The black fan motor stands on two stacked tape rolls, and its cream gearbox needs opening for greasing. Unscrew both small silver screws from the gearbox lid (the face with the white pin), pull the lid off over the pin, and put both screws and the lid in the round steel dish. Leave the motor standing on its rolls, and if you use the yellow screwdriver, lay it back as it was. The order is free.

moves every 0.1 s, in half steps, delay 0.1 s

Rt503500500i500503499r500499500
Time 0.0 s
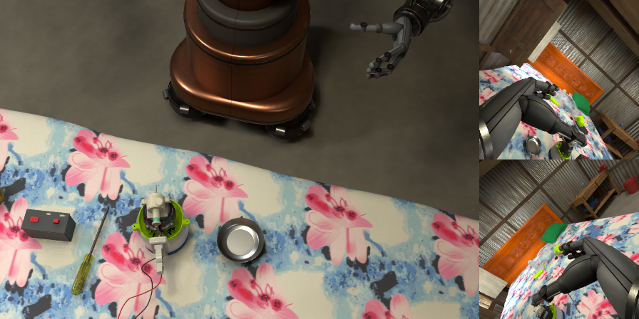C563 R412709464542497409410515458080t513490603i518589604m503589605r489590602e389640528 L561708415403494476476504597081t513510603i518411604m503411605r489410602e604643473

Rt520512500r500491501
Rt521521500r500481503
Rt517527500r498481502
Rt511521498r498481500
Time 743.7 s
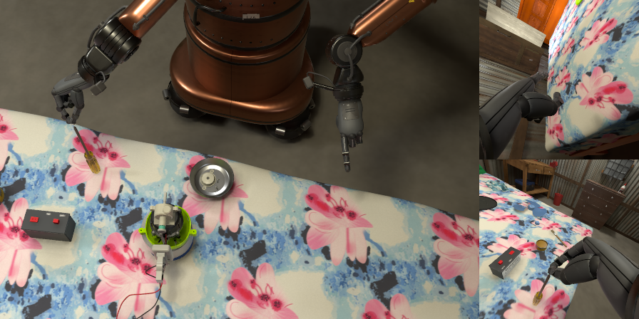C563 R413756404491587451402500518000t513535603i514542605m506538553r492536547e490692478 L564778400519596479500521598005t519440589i522380582m504466554r492468549e611708480

hold
Rt501508497i501493497
R500498500t500498501i500506502m499497508
Rt500479504i500521504m498505533r500499502
Rt498462501i502539501m499532549r500499504
Rt501464500i505539498m500552542r500499504
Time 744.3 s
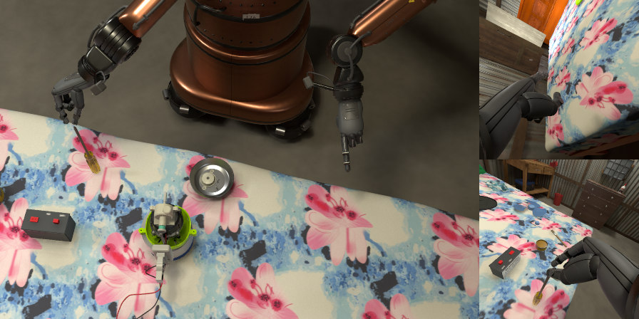C563 R413756404491587451402500518007t513525606i514555608m505535573r492535548e490692478 L564778401519596479500521598005t519440589i522380582m504466554r492468549e611708480

Rt501473496m499548521r500499505
Rt501485497i504514497m502524505r500499505
Rm501510500
hold
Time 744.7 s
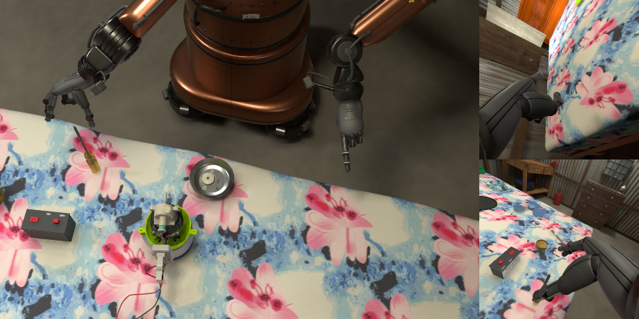C563 R413756404491587451402500518080t513492604i519587605m504586606r492534554e490692478 L564778401519596479500521598005t519440589i522380582m504466554r492468549e611708480

hold
hold
R500514500t500511501i501488500m500489499
R500528500
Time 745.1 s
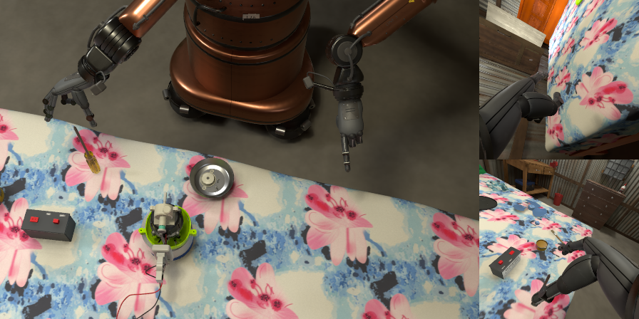C563 R413756404491587451402500518080t513490603i519587605m505589606r492534556e490692478 L564778401519596479500521598005t519440589i522380582m504466554r492468549e611708480

R500534500t500514501i500489500m500489500
R500534500t500512500i500490500m500488500
R500532500t500512500i500488500m500488500
R500530500t500512500i500489500m500488500
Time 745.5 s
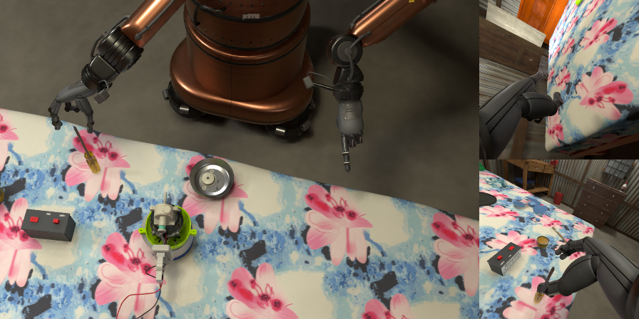C563 R413763404491587451402500518053t513506605i520571606m505573605r492534556e490697478 L564778401519596479500521598005t519440589i522380582m504466554r492468549e611708480

R500518502t500511500i500488500m500488500
Rt500510500i500495500m500490500
R500500500500498500500t500503500i500494500m500495500
Rt500503500m500496500
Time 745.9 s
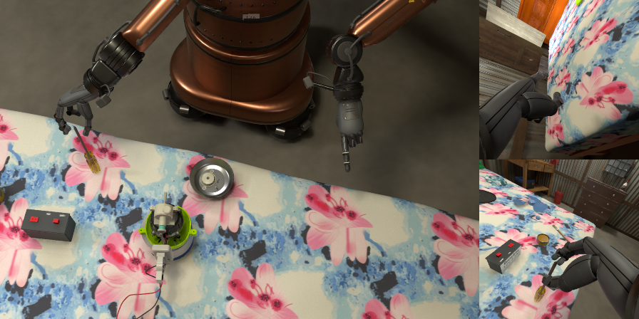C563 R413767404491587451402500518028t513519605i520559606m505559605r492534556e490700477 L564778401519596479500521598005t519440589i522380582m504466554r492468549e611708480

Rt500503499i500496499m500498499
Rt501516496i499492498m500492498r500500498
Rt500503500i500498500m500499500r500500499
Rt500501501i500497501m500497501r500500501
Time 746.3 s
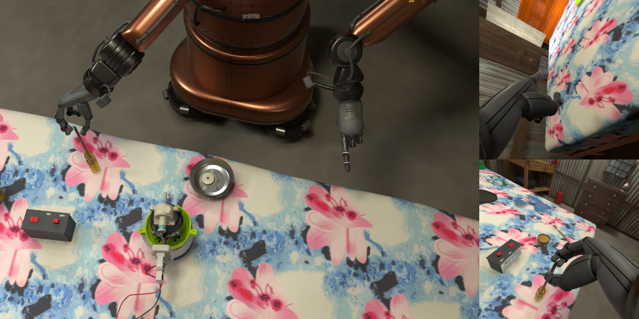C563 R413767404491587451401500517014t513527603i519553604m505554604r492534555e489699477 L564778401519596479500521598005t519440589i522380582m504466554r492468549e611708480

Rt499499502i501498501m500497501r500500501
Rt500502500i500495500
Rt500505500i500494500m500495500
Rt500505500i500494500m500495500
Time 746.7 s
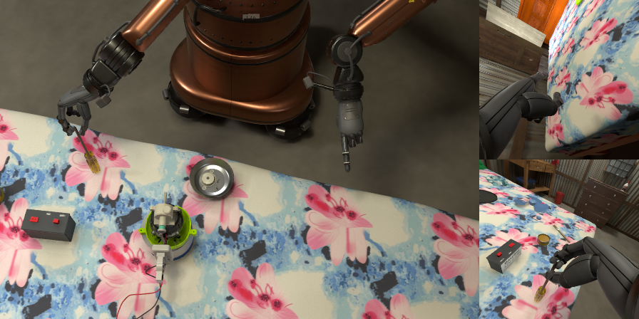C563 R413767404491587451401500517011t513527604i520550605m505551605r492534555e489699477 L564778401519596479500521598005t519440589i522380582m504466554r492468549e611708480

Rt500504500i500494500m500495500
Rt500505500i500494500m500495500
Rt500505500m500495500
Rt500501500i500498500m500499500
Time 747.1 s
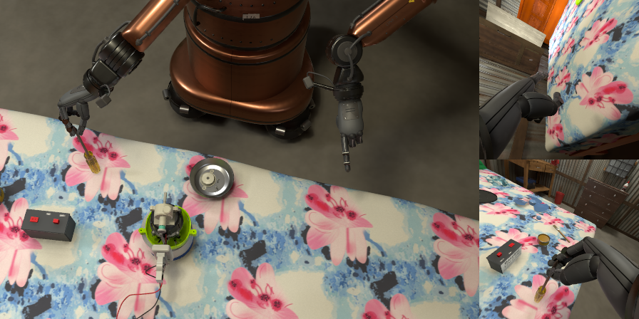C563 R413767404491587451401500517001t513531605i520544606m505545606r492534555e489699477 L564778401519596479500521598005t519440589i522380582m504466554r492468549e611708480

Rt500506497i499497498m500498498r500500499
Rt501511495i498494497m500497497r500500497
Rt501514494i498493497m500495497
Ri499496498m500497499
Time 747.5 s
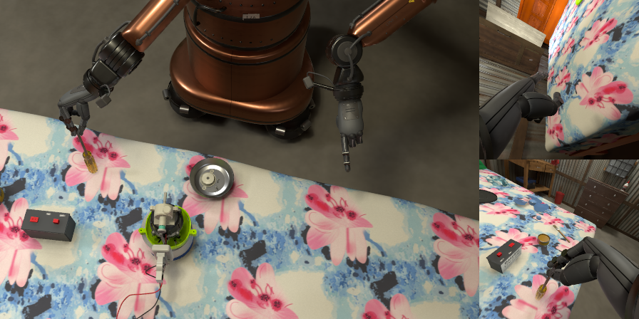C563 R413767404492587451401500517000t513531604i520540605m505544604r492534554e489699477 L564778401519596479500521598005t519440589i522380582m504466554r492468549e611708480

Rt501511496i500501500m500498499r500500498
Rt502510497i500503501m499497499r500500498
Rt502510497r500500498
Ri500501500r500500498
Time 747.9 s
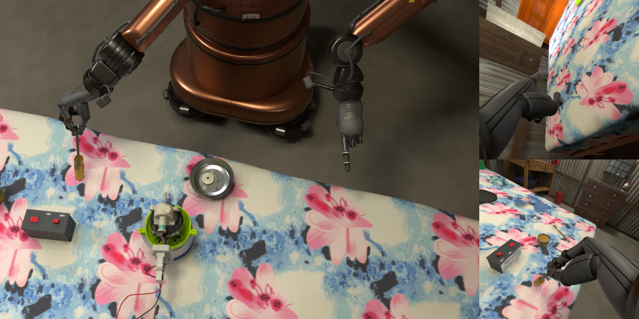C563 R413767404492587451401500517000t512531604i519540605m505545605r492534551e489699477 L564778401519596479500521598005t519440589i522380582m504466554r492468549e611708480

hold
Ri500498499m500497498r500501498
hold
hold
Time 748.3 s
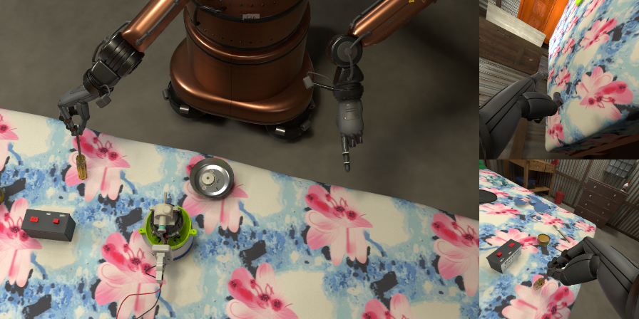C563 R413767404492587451401500517000t513531604i519540605m505545605r492534549e489699477 L564778401519596479500521598005t519440589i522380582m504466554r492468549e611708480

R500492502t501510497i500501500r500501498
R502486500
R506482499
R506480499
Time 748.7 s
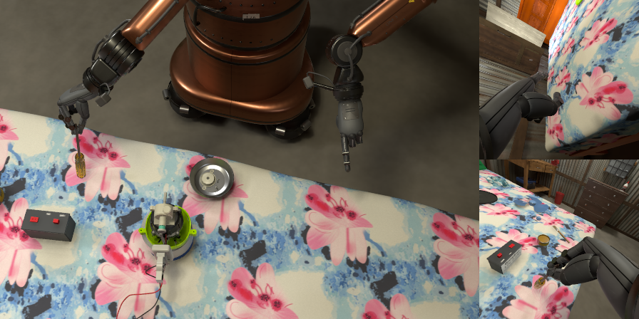C563 R413765404492587451401500517000t513531604i519540605m505545605r492535547e490698477 L564778401519596479500521598005t519440589i522380582m504466554r492468549e611708480

hold
R500496500t501512496i500499499m500495498r500501500
Rt501513495
Rt501514495
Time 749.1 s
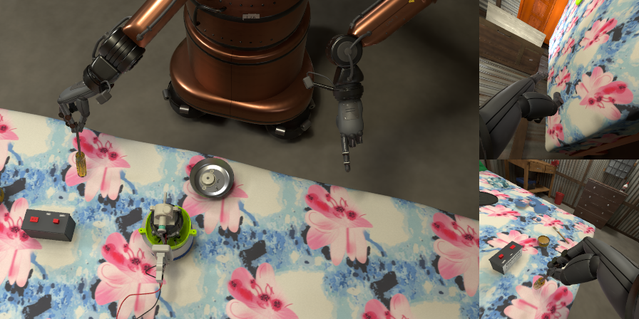C563 R414763404492587451401500517000t513532604i519540605m505545605r492536547e490697478 L564778400519596479500521598005t519440589i522380582m504466554r492468549e611708480

hold
R506500497498500500500m500494497
R510500495496500500500
R515500491494498503500
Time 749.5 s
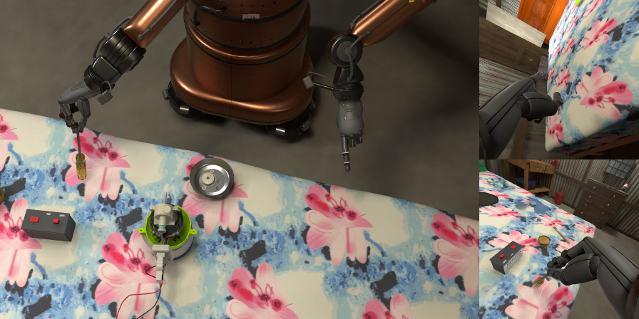C563 R415763403492586450401500517000t512532604i520540605m505545605r492536547e491697478 L564778401519596479500521598005t519440589i522380582m504466554r492468549e611708480

R521502488492496503500
R527502486490496501500
R528504481488496501500
R524508482486496503500
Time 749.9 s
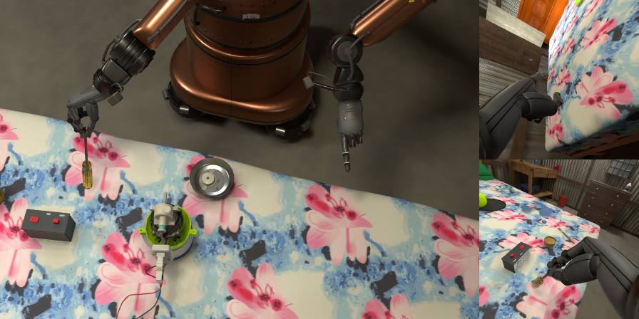C563 R420764400492583444401500515000t512532604i520540605m506545605r492536547e494699479 L564778401519596479500521598005t519440589i522380582m504466554r492468549e611708480

R520512482484496503500
R517516484480496502500
R513518485478496502500
R509518485476496502500
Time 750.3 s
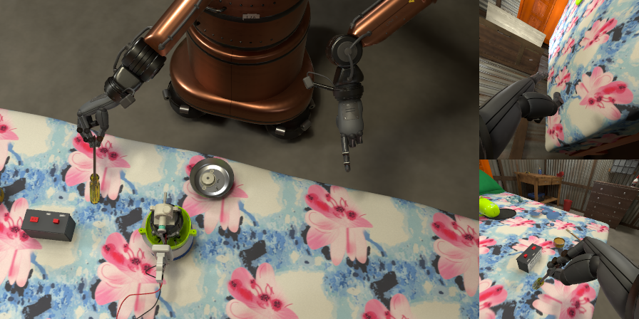C563 R424767396492574434401500512000t512532604i520540605m506545605r492536547e497703480 L564778401519596479500521598005t519440589i522380582m504466554r492468549e611708480

R509520485476498502500
R505524488476498502500
R503524490476498502500
R499526492476500502500
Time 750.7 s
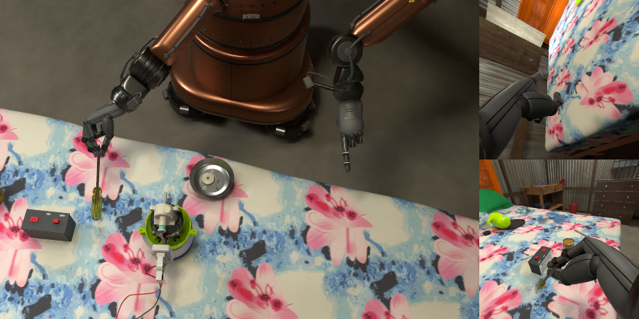C563 R426771392493561421400500509000t512532604i520540605m506545605r492536547e498710480 L564778401519596479500521598005t519440589i522380582m504466554r492468549e611708480

R497526494476500504500
R497526494476500504500
R499524494478500502500e499570516
R501526494478500500500e491546509
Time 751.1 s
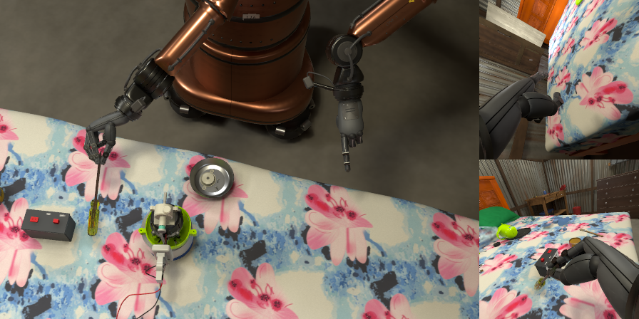C563 R425776390492546412400500509000t512532604i520540605m506545605r492536547e499724483 L564778401519596479500521598005t519440589i522380582m504466554r492468549e611708480

R499526494476500502500t502510496i500502500m499496498e480522498
R498518496484500503500e482512496
R498504498494500501500
hold
